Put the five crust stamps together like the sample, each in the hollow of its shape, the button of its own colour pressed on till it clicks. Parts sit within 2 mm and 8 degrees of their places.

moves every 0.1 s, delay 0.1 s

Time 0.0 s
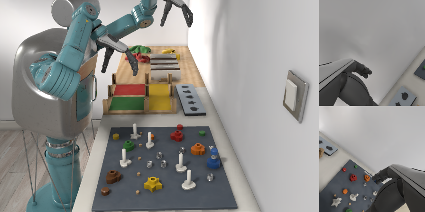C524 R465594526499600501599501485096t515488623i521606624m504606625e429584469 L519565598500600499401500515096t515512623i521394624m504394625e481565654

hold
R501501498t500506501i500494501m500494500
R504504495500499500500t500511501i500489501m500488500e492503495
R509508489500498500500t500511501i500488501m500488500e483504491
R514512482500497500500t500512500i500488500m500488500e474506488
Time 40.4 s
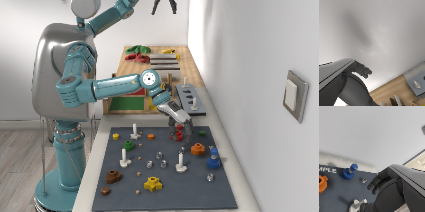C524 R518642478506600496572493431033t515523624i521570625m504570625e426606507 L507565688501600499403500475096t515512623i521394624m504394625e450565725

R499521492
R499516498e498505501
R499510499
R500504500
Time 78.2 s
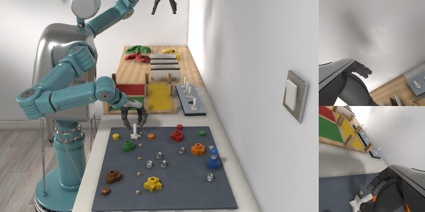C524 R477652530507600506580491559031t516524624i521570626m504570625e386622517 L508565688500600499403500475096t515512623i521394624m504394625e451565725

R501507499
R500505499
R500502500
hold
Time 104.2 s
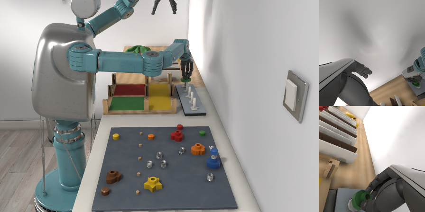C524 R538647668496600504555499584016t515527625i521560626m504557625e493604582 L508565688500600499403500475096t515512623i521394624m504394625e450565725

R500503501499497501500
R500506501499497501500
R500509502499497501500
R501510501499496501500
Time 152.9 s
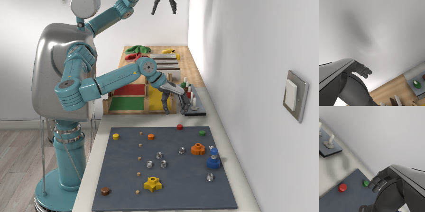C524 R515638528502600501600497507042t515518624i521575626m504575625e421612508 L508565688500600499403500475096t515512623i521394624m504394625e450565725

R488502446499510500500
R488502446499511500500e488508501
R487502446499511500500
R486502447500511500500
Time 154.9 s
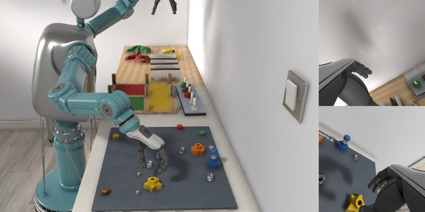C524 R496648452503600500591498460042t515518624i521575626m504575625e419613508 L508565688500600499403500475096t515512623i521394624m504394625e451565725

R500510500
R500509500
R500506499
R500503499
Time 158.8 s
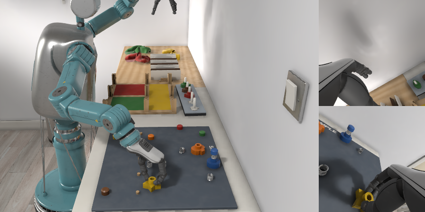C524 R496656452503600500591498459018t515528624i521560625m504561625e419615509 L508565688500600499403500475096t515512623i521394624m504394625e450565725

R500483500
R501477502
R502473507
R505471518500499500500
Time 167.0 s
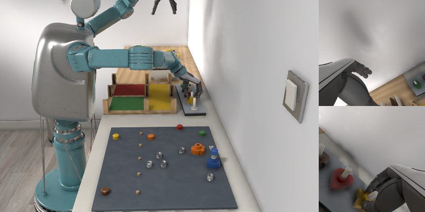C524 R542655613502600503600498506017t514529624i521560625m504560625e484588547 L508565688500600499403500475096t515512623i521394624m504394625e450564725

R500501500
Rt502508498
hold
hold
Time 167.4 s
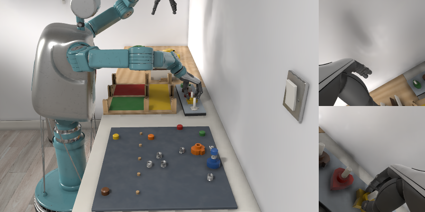C524 R542655613502600504600498506016t514529624i521560625m504560625e484589547 L508565688500600499403500475096t515512623i521394624m504394625e450564725

Rt501504499i500497499m500499500
Rt499500500i500499500m500499500
Rt499499500i500501500m500501500
Rt499498500i500502500m500502500
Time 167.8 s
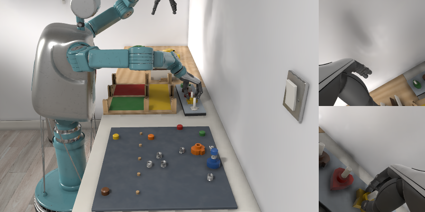C524 R542655613502600503600498506018t514528624i521560626m504561625e484589547 L508565688500600499403500475096t515512623i521394624m504394625e450564725

Rt500498500i500502500m500503500
Rt500497500i500503500m500503500
Rt501492500i500510500m500510500
Rt501491500i500513500m500512500
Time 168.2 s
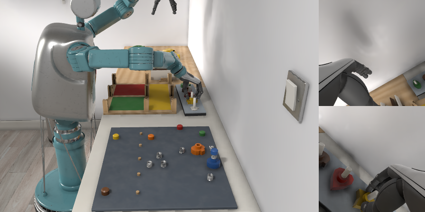C524 R542655613502600503600498506024t514525624i521563626m504564625e484589547 L508565688500600499403500475096t515512623i521394624m504394625e450564725

Rt501494500
hold
hold
hold
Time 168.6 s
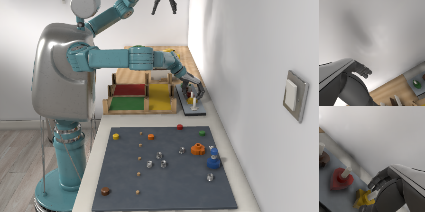C524 R542655613502600503600498506043t515518624i521575626m504575625e484589547 L508565688500600499403500475096t515512623i521394624m504394625e450564725

R500499500
R500497500
R500493500
R500488500
R500483501e498490500
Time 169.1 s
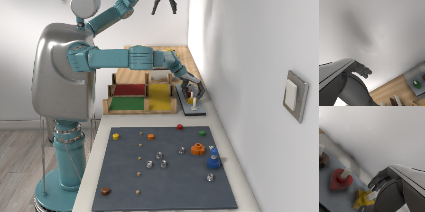C524 R542653613502600503600498506043t515518624i521576626m504575625e483588547 L508565688500600499403500475096t515512623i521394624m504394625e450564725

R500479501
R500479500
R500483500
R500487500
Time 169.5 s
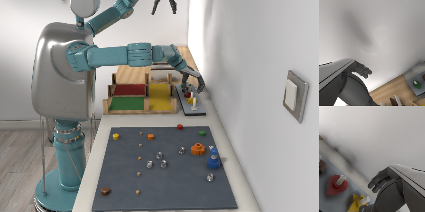C524 R541645614502600503600498506043t515518624i521576626m504575625e482584546 L508565688500600499403500475096t515512623i521394624m504394625e450564725

R500490500
R500494500
hold
hold
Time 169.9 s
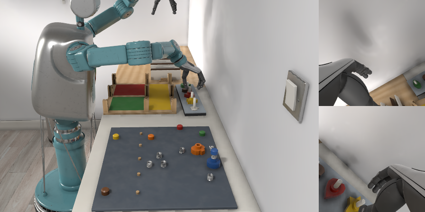C524 R541642614502600504600498506043t515518624i521576626m504575625e482583546 L508565688500600499403500475096t515512623i521394624m504394625e450564725

hold
R500499497
R500498494500501500500
R499495488500502500500
R498493481500503500500
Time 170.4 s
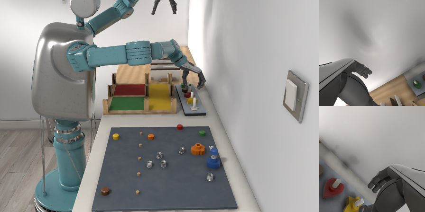C524 R541641612502600503600498505043t515518624i521576626m504575625e481583544 L508565688500600499403500475096t515512623i521394624m504394625e450564725

R498493473500504500500e488497482
R499495465500506501500
R499498458500508501500
R499498452499510500500
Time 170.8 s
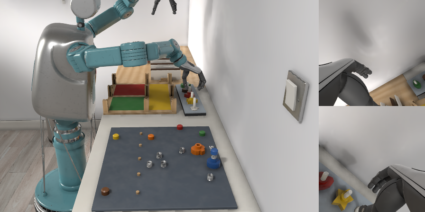C524 R541639600502600503600498498043t515518624i521576626m504575625e475583535 L508565688500600499403500475096t515512623i521394624m504394625e450565725

R498499449499511500500
R497499447499512500500e477506475
R498500446499512500500
R498499445499512500500
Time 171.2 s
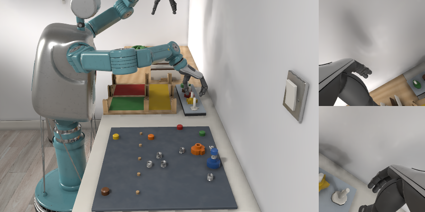C524 R540638578503600502598498482043t515518624i521576626m504575625e465586525 L508565688500600499403500475096t515512623i521394624m504394625e450564725

R498500445500512501500
R498499446500511500500
R498498447499511500500
R498498448499511500500
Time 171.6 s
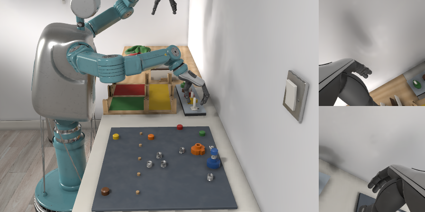C524 R539638555503600502594498466043t515518624i521576626m504575625e455591517 L508565688500600499403500475096t515512623i521394624m504394625e450564725

R499499450499511500500
R499501453499510500500
R499502456499510500500
R499501458499509500500
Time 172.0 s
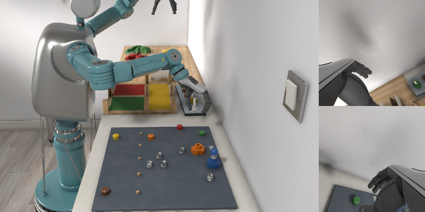C524 R538638535503600501588498452043t515518624i521576626m504575625e449595514 L508565688500600499403500475096t515512623i521394624m504394625e450564725

R499500460499509500500
R498501462500508500500
R497503465500507500500
R497505469499505500500
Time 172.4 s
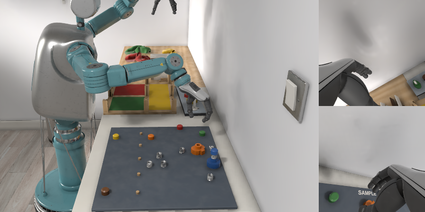C524 R538638519503600500581498442043t515518624i521576626m504575625e446596512 L508565688500600499403500475096t515512623i521394624m504394625e450564725

R498509473499504500500
R500512477
R500514480500501500500
R499514483500501500500
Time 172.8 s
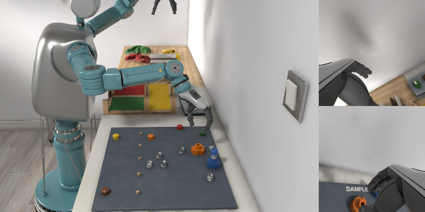C524 R537642508502600500579498438043t515518624i521576626m504575625e444598511 L508565688500600499403500475096t515512623i521394624m504394625e450564725

R499514488
R499513492
R499513496
R499512499
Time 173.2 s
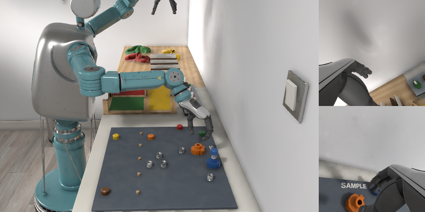C524 R537648503502600500578498438043t515518624i521576626m504575625e443598511 L508565688500600499403500475096t515512623i521394624m504394625e450564725

R499511500
R500508500
R500505501
R500503501
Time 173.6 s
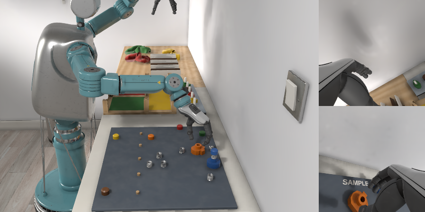C524 R536652503502600499578498438043t515518624i521576626m504575625e443599511 L508565688500600499403500475096t515512623i521394624m504394625e450564725

R500502501
hold
hold
hold
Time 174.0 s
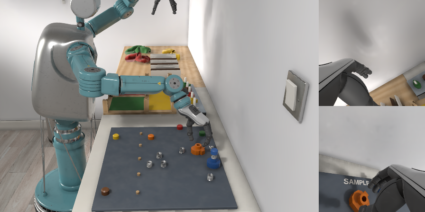C524 R536653503502600499578498438043t515518624i521576626m504575625e443599511 L508565688500600499403500475096t515512623i521394624m504394625e450564725

R500501500
R500503500
R500506499
R500508499
R500509500
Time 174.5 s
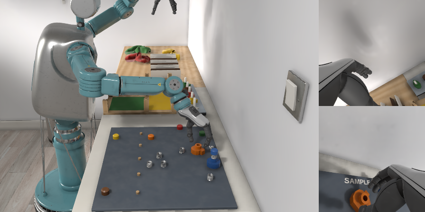C524 R536655503502600499578498438043t515518624i521576626m504575625e443599511 L508565688500600499403500475096t515512623i521394624m504394625e450564725

R501509500
R501507500
hold
R500501500
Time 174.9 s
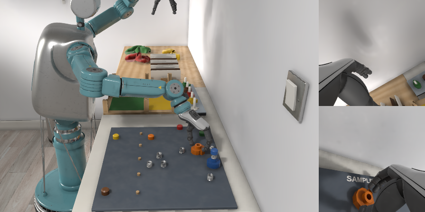C524 R537658503502600499578498438043t515518624i521576626m504575625e444599511 L508565688500600499403500475096t515512623i521394624m504394625e450564725

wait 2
Rt500506500i500494500m500495500
hold
Rt500506500i500494500m500495500
Rt500505500i500494500m500499500
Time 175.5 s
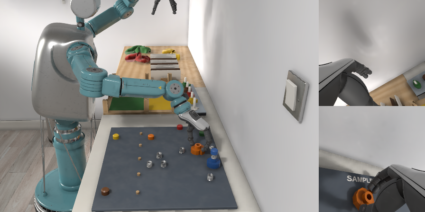C524 R537658503502600499578498438034t515522624i521571626m504572626e444599511 L508565688500600499403500475096t515512623i521394624m504394625e450564725

Rt500504500i500494500
Rt500503499i500497499m500498499
Rt501507498i499494498m500497499
Rt501511498i499492498m500496499
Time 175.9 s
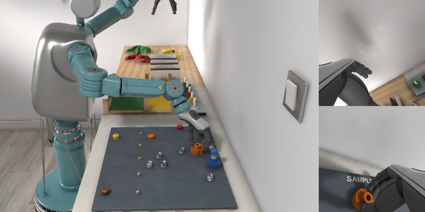C524 R537658503502600500578498438032t515523624i521570626m504570625e444599511 L508565688500600499403500475096t515512623i521394624m504394625e450564725

Rt501511498i499492498
Rt501507499i500495499
R500499500t500501500
Ri500499500m500499500
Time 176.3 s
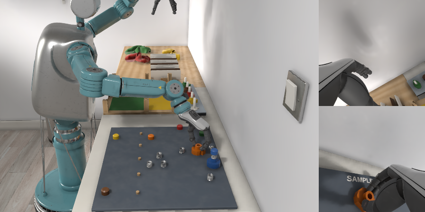C524 R537658503502600500578498438021t515530623i521564625m504567624e444599511 L508565688500600499403500475096t515512623i521394624m504394625e450564725

hold
R500499500t500501500i500498500m500499500
Rm500499500
Rt500502500
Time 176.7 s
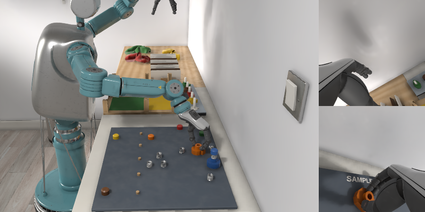C524 R537657503502600500578498438021t515529624i521564625m504566624e444599511 L508565688500600499403500475096t515512623i521394624m504394625e450564725

Ri500498500
Rm500499500
Rt500503499i500497499m500498500
hold
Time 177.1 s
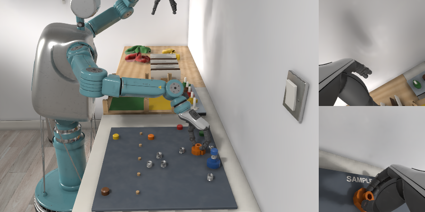C524 R537657503502600500578498438019t515530624i521563625m504565624e444599511 L508565688500600499403500475096t515512623i521394624m504394625e450564725

hold
hold
R500499500t501503500
hold
R500498500
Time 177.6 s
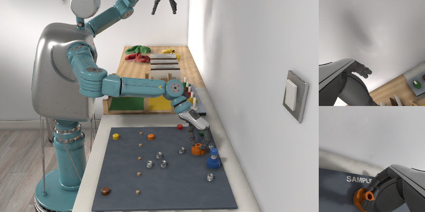C524 R537657503502600499578498438019t515530624i521563625m504564624e444599511 L508565688500600499403500475096t515512623i521394624m504394625e450564725

R500496500
R501494500
R501489500
R501483500
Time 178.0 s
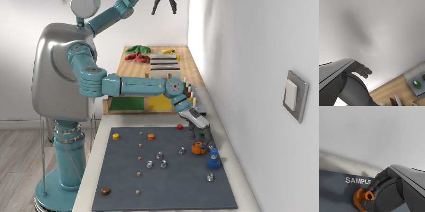C524 R537654503502600499578498438018t515530624i521563625m504564624e444599511 L508565688500600499403500475096t515512623i521394624m504394625e450564725

R501477504
R502472511
R502470524500498500500
R501471535500496500500
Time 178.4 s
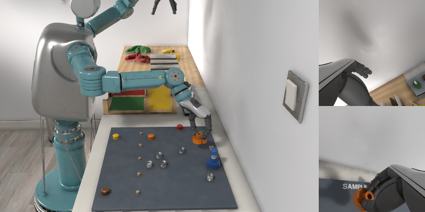C524 R537643508503600500579498438018t515530624i521563625m504564624e444598511 L508565688500600499403500475096t515512623i521394624m504394625e450564725

R501480545500491501500
R502490551500486501500t501505499i500496500m500499500
R504496556499483501500t501504499i500497500
R505497557500483501500
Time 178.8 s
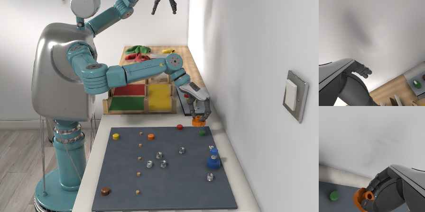C524 R538638528502600499588498453018t516531624i521563626m504564625e448596513 L508565688500600499403500475096t515512623i521394624m504394625e450564725

R506497557500483501500i499496499m500498500
R505498555500483500500t500505499i499495499e517491508
R503497553500484500500t500506499
R501496550500485500500t500507498
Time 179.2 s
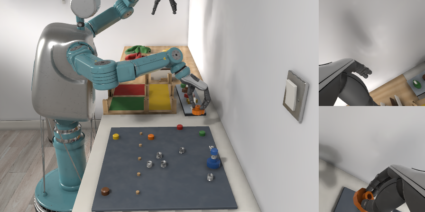C524 R540636551502600499597498475017t516531624i521563626m504563625e455593517 L508565688500600499403500475096t515512623i521394624m504394625e450564725

R501498548500485501500t501508498i500494498m500498499
R503499545500486501500
R503499541501487500500e516492512
R502498536501488500500
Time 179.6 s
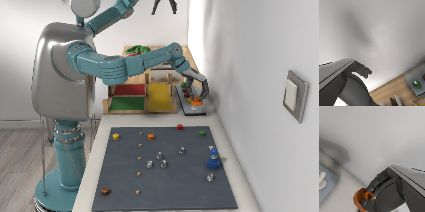C524 R541636570501600499600499496017t516531624i521562625m504563625e462590522 L508565688500600499403500475096t515512623i521394624m504394625e450564725

R501496533500489500500
R501497533500490500500
R502498532500492500500
R501499530500494500500
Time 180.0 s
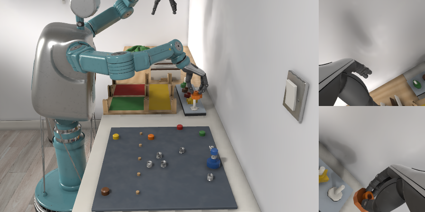C524 R542635584501600499600499510017t516531624i521562625m504563625e468588527 L508565688500600499403500475096t515512623i521394624m504394625e450564725

R502501526
R502503522501498500500e511495512
R502507516
R500510509500499500500
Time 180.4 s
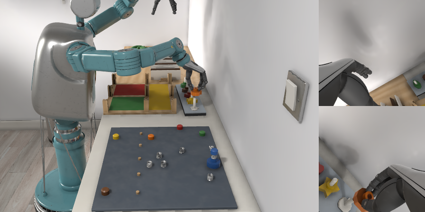C524 R543636593501600499599499514017t516531624i521562625m504563625e473587532 L508565688500600499403500475096t515512623i521394624m504394625e450565725

R499512505
R499511502
R499510501
R499509501
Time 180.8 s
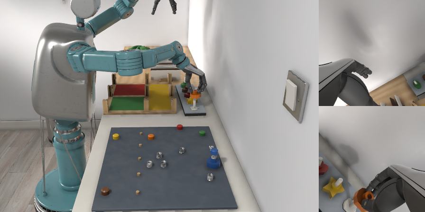C524 R542640595501600499599499514016t516531624i521562625m504563625e474588533 L508565688500600499403500475096t515512623i521394624m504394625e450564725

R500506501
R500503500
hold
hold
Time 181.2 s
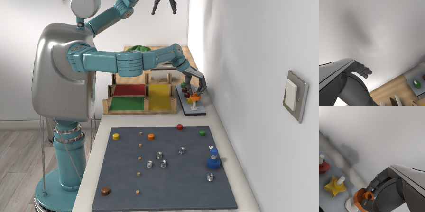C524 R542642595501600499599499514016t516531624i521562625m504563625e474589533 L508565688500600499403500475096t515512623i521394624m504394625e450564725

hold
R500501500501500500500
R500502500502500501500
R500503500502499501500
R500503500502499500500
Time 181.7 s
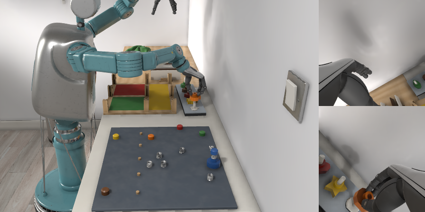C524 R542643595500600501599500515016t516531624i521562625m504563625e474590532 L508565688500600499403500475096t515512623i521394624m504394625e450564725

R500503500502500500500
R500503500
R500503500
R500503499
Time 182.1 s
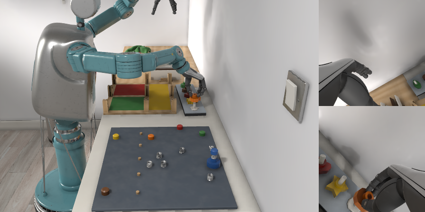C524 R542644595500600503599499515016t516531624i521562625m504563625e473590532 L508565688500600499403500475096t515512623i521394624m504394625e450564725

R500503499
R499503500
R499503501
R500503501
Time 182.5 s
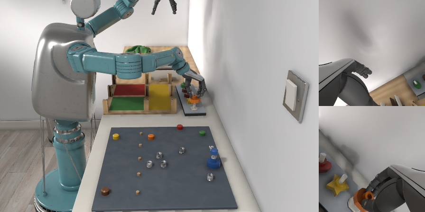C524 R542646595500600503599499515016t516531624i521562625m504563625e473591532 L508565688500600499403500475096t515512623i521394624m504394625e450564725

R500504500
R500504500
R500503500
hold
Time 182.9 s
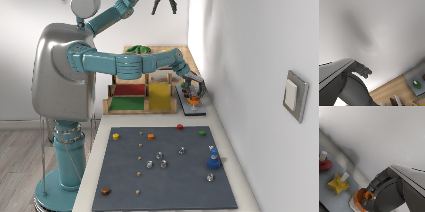C524 R542647595500600503599499515016t516531624i521562625m504563625e473591532 L508565688500600499403500475096t515512623i521394624m504394625e450564725

R500500500t500507498m501499500
hold
hold
R500502500
